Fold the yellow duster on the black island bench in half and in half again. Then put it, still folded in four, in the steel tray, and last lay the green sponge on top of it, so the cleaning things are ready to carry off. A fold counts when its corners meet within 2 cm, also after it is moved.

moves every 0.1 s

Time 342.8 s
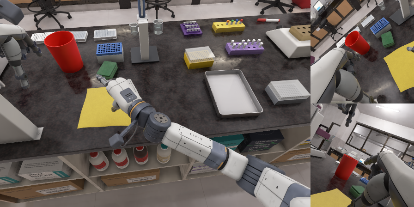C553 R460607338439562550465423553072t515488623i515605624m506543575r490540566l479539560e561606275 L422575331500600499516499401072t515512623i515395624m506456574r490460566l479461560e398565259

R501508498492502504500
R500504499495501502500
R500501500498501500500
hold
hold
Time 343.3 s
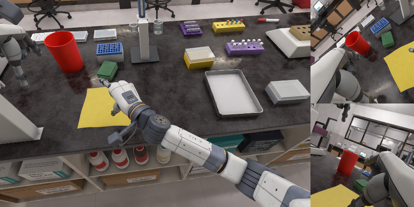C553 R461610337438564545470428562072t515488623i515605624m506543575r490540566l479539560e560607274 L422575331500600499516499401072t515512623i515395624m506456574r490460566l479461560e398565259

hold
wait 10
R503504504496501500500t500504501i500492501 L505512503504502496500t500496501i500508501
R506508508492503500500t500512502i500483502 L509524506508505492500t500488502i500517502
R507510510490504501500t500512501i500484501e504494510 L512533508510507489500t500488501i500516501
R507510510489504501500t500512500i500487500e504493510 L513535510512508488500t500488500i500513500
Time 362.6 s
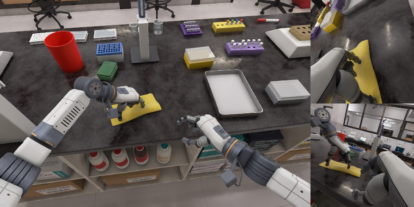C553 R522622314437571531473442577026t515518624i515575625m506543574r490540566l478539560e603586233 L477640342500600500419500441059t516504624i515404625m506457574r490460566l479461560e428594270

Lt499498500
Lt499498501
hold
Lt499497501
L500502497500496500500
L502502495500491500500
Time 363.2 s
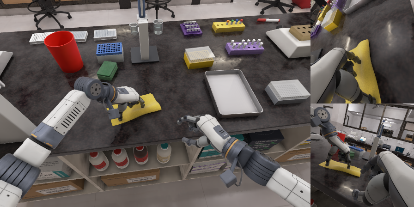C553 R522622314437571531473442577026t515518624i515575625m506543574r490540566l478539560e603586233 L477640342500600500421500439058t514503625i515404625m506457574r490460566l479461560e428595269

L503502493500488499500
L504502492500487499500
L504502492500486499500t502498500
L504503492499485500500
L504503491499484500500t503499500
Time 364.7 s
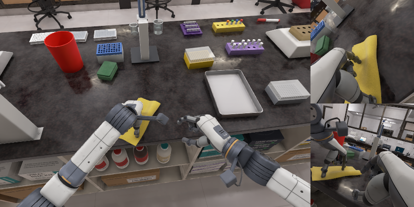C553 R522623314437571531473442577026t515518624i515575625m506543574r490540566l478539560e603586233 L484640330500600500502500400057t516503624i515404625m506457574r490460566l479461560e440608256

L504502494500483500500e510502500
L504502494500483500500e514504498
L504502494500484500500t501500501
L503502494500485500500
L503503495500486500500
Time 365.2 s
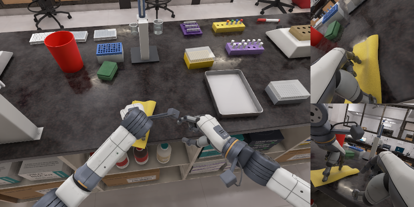C553 R522622314437571531473442577026t515518624i515575625m506543574r490540566l478539560e603586233 L486640327500600500530500405058t515503625i515404625m506457574r490460566l479461560e447610256

L503503495500487500500
L502503496500489500500
L501503497500493500500t502500500
hold
hold
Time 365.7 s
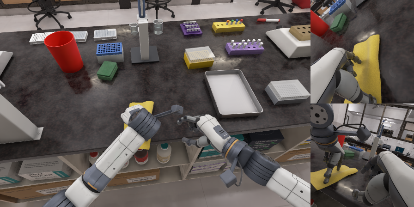C553 R522622314437571531473442577026t515518624i515575625m506543574r490540566l478539560e603586233 L487640326501600500542500409058t515503625i515404625m506457574r490460566l479461560e452610255

L498503499500496501500
L495503498500493501500t502499499
L493503498500491500500
L493503498500489500500
L493502498500489500500
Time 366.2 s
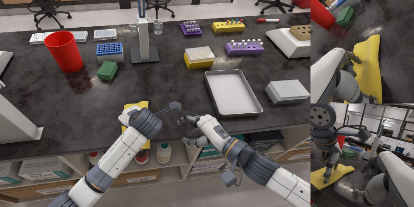C553 R522622314437571531473442577026t515518624i515575625m506543574r490540566l478539560e603586233 L485640325500600500554500416058t517503624i515404625m506457574r490460566l479461560e454610255

L493502498500491500500
Lt499499501
L498502499500498501500
Lt498499501
hold
hold
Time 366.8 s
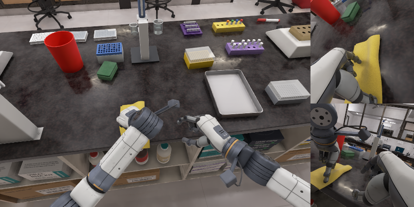C553 R522623314437571531473442577026t515518624i515575625m506543574r490540566l478539560e603586233 L483640325500600501560500420057t517503625i515404625m506457574r490460566l479461560e455611255

L499500499t497499500
L499496499t497501500i500498500
L499490500
L500484500501501500500t500495500i500507500
L500484497503503499500t501490499i500513500
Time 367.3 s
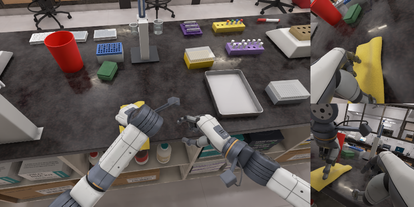C553 R522622314437571531473442577026t515518624i515575625m506543574r490540566l478539560e603586233 L483636325500600501559501419057t514502625i515404625m506457574r490460566l479461560e455610256

L500486493506506498500t501490499i500512500
L499492489510509497500t500490500i500512500e477505483
L499497488513512496500t500488500i500511500
L499499487513513496500t500494500i500506500m500500499
L499499486513513496500t501480497i502518497m500500497r500500498l500500498
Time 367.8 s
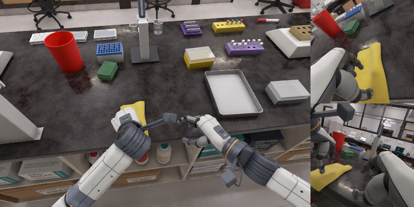C553 R522623314437571531473442577026t515518624i515575625m506543574r490540566l478539560e603586233 L483632321506598517546512412031t515486624i515422625m506457574r490460566l479461560e444612246

L499499486514512496500t500498500i500502500m500499500r500500501l501500500
L499500487514512495500t500500501i500502500m500500501r500500501
L499500487514513495500i499493501l500500501
L499500487514513496500t500502500
L499500487513512496500
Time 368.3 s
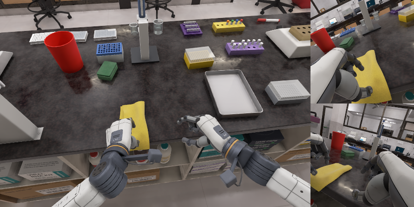C553 R522623314437571531473442577026t515518624i515575625m506543574r490540566l478539560e603586233 L484631313521589540525535410025t515482625i515426625m506457574r490460566l479461560e427609230

L499499487513512496500
L499499488514513496500
L499500488514513495500e480484479
L499501488514513495500e486487479
L499501490514512496500
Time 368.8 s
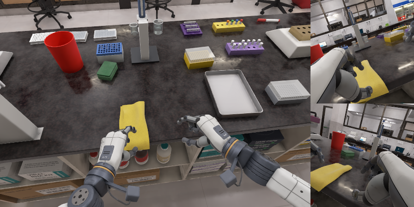C553 R522623314437571531473442577026t515518624i515575625m506543574r490540566l478539560e603586233 L484630307539575554508556417026t515482624i515425625m506457574r490460566l478461560e416601217

L499502492512511497500e507499474
L499503494509509497500e509500480
L499504495507508497500e499497495
L500511495506506498500e487494513
L501522494505504498500
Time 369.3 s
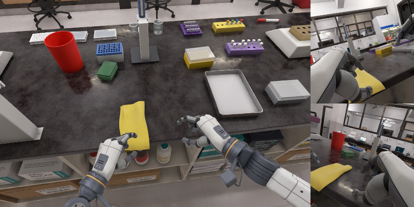C553 R522623314437571531473442577026t515518624i515575625m506543574r490540566l478539560e603586233 L484633304551564558498569427026t515482624i515425625m506457574r490460566l478461560e415599212

L500527498503503499500
L500526507
L499518515
L498508520
L498502516
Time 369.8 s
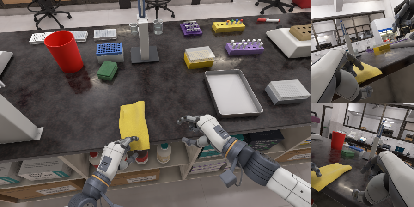C553 R522622314437571531473442577026t515518624i515575625m506543574r490540566l478539560e603586233 L483644307553561559496571429026t515482624i515425625m506457574r490460566l478461560e415601222

L499500507
hold
hold
Lt500498500
L500499500t500495500i500504500
L500498499t500495500
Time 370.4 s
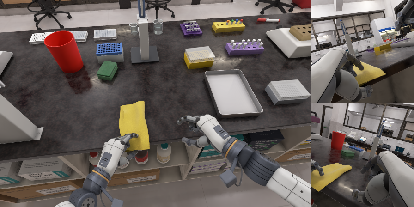C553 R522622314437571531473442577026t515518624i515575625m506543574r490540566l478539560e603586233 L483644310553562558496570429024t515480624i515426625m506457574r490460566l478461560e415602223

L500498498t500496500i500504500
L500498498t500496500i500504500
L500498498i500504500
L500498498t500497500i500504500
L500498498t500496500i500504500
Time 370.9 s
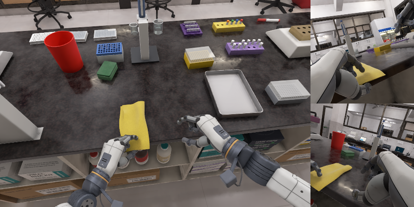C553 R522622314437571531473442577026t515518624i515575625m506543574r490540566l478539560e603586233 L483643309553562558496570429016t515475624i515431625m506457574r490460566l478461560e414601222

L500498498i500504500
L500498498t500496500i500504500
L500498498t500496500i500504500
L500498498t500496500i500504500
L500498498t499496500i500504500
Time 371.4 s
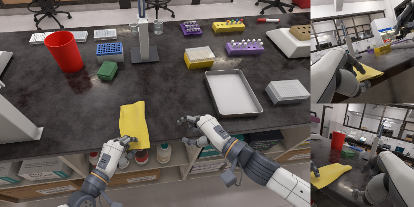C553 R522622314437571531473442577026t515518624i515575625m506543574r490540566l478539560e603586233 L483642308553562558496570429006t515469624i516438625m506457574r490460566l478461560e414601221

L500499498t499496500i500505500
L500499498t500496500i501505500
Lt500496500i500505500
L500499499t500496500i500505500
L500499500t500496500i500505500
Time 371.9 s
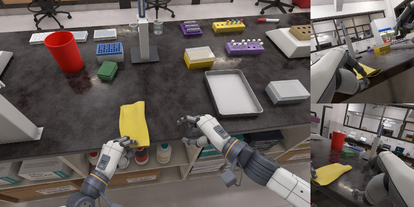C553 R522622314437571531473442577026t515518624i515575625m506543574r490540566l478539560e603586233 L483641307553562558496570429000t515463624i516444626m506457574r490460566l478461560e414600220

L500498501t500496500i501506499
L500491504498500500500t500494500i501507499
L499485507495499500500t500493499i501507498
L499484508494499500500t500492499e510505484
L501482508496501499500t500492497i501507498e505503493
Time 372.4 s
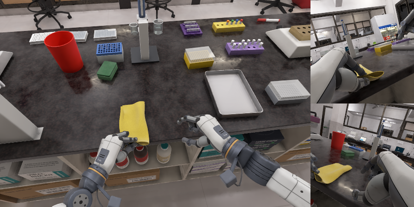C553 R522622314437571531473442577026t515518624i515575625m506543574r490540566l478539560e603586233 L483637309552564556497567426000t515462626i516447626m506457574r490460566l478461560e415601217

L501483509496501499500t501486495i502512496m500500498r500500498l501499498e486491517
L498485513494500501500t502481493i503518493m500500497r500500497e474482535
L496486518491500502500m500500497r500500497l501500497e475480540
L498487521490500501500m500500497r500500497l500500497e481480540
R500500500 L498488525489500501500t500481493m500500497r500500497
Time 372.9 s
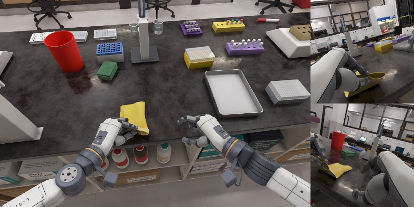C553 R522622314437571531473442577026t515518624i515575625m506543574r490540566l478539560e603586233 L482628316553570548496558419000t517462625i522448626m506457571r490460563l479460557e406593232

L497491528489500501500m500500497r500500497l500500498
L496494530489500501500m500500497r500500497l501499498
L497498531488500501500m500500497l501499498
L497503531488500500500m500500497r500499497l500499498
L498507528489500500500m500500497l500500498
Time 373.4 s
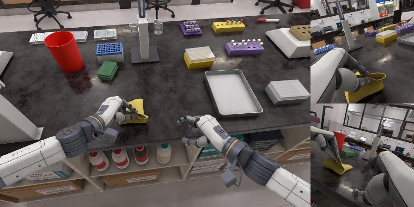C553 R522623314437571531473442577026t515518624i515575625m506543574r490540566l478539560e603586233 L480626331551580532495540408000t517461625i523448626m506456566r490460559l479459553e403583253

L498510525490500501500l500500498
L498513521491500501500m500499498r499499499l500499499
L499516518491500500500
L499517515492500500500m500499499r499499499l500499499
L499516511493500501500r500498499
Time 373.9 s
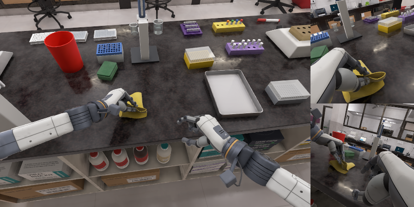C553 R522623314437571531473442577026t515518624i515575625m506543574r490540566l478539560e603586233 L479633343551584517495523403000t516461625i523448626m506455563r490459557l478458551e408576267

L499513507495500501500
hold
hold
hold
hold
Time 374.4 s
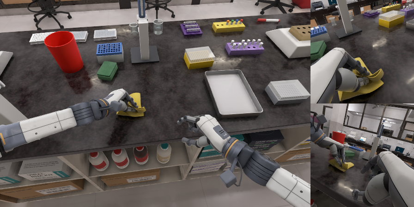C553 R522623314437571531473442577026t515518624i515575625m506543574r490540566l478539560e603586233 L478638345551585512495517402000t513460625i523448626m506455563r490457556l478458551e409575270

R494499514t500505500i500496500
R487499528
R482499539
R480498543t500503500i500496500
R478497547t500503500
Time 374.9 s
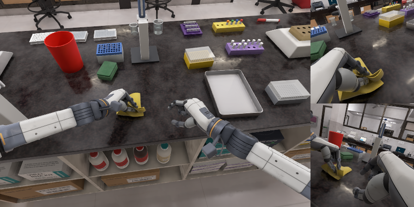C553 R513622331436571531473442577018t515524624i516570625m506543574r490540566l478539560e600590250 L478637345551585512495517402000t513460625i523448626m506455563r490457556l478458551e409575270

R477498550i500496500
R475498548t500508499i500492499m500500499r500500499l500500499
R473498546t500501500i500499500m500501500r500500499l501500500
R471499541498497499500t501509498i501491498m500500499l501500499
R470501535495494498500t499498501i499502501m500500501r500500501l500500501
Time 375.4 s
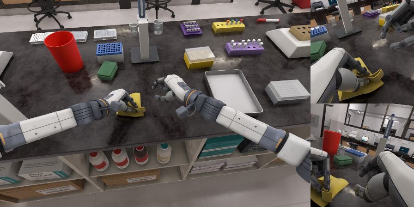C553 R499622355436572527470444577007t516531623i516562624m506543574r490540566l479539559e588590277 L478638345551585512495517402000t513460625i523448626m506455563r490457556l478458551e409575270

R470501531494492497500i499503501
R469502526493490496500t499495501
R469502524492490496500
R471506522493491496500r500500499
R472512519494491495500
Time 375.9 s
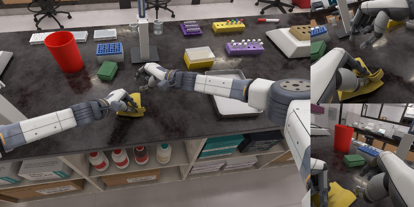C553 R483624366438578508454456577014t515527624i515567626m506543575r490540567l478539560e569570302 L478638345551585512495517402000t513460625i523448626m506455563r490457556l478458551e409575270

R478517512496494496500
R488520506
R497521500
R499517500
R500514500
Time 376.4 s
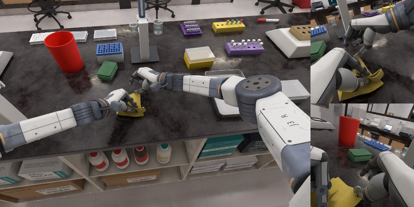C553 R477633369440580501449461576014t515526624i515567626m506543575r490540566l478539560e554572306 L478638345551585512495517402000t513460625i523448626m506455563r490457556l478458551e409575270

R500514500
R501510500
hold
hold
R500502500
R500503500
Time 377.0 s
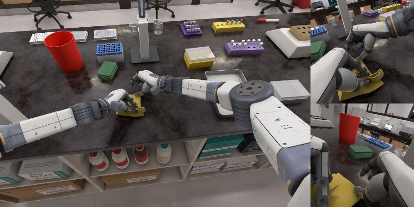C553 R477637369440580502449460576013t515527624i515567626m506543575r490540566l478539560e552575305 L478638345551585512495517402000t513460625i523448626m506455563r490457556l478458551e409575270

R500503500t500499501
Rt500498501
hold
Rt499497501
Rt499496501
Rt498496501 L499497500
L499492500
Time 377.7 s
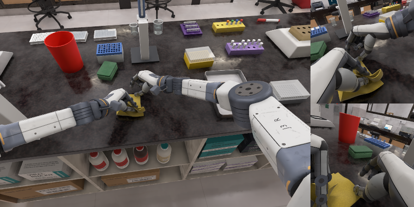C553 R477637369440580502449460576012t516528625i515567626m506543575r490540566l478539560e552575305 L478637345551585512495517402000t513460625i523448626m506455563r490457556l478458551e409575270

Rt498495500 L499486498
L498480495
L497476495e490481499
Rt498495501 L497474496
Rt497495501 L497478501
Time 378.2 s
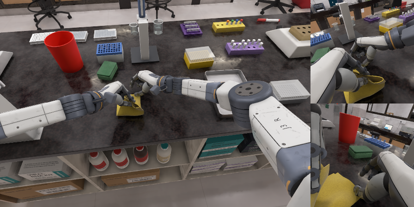C553 R477637369440580502449460576013t516528624i515567626m506543575r490540566l478539560e552575305 L477625343551585513495517402000t513459624i523449626m506455563r490457556l478458551e405567269

Rt497494501 L496484507
L495495515
L495505521
L496511522
L496513521
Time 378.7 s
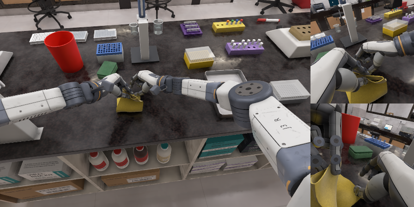C553 R477637369440580502449460576013t515527624i515567626m506543575r490540566l478539560e552575305 L474625352551585512495517402000t513459624i523449626m506455563r490457556l478458551e408562274

Rt498494501 L497516517
Rt498493501 L498517514
Rt497493501 L499518510
L499519508
L499517505
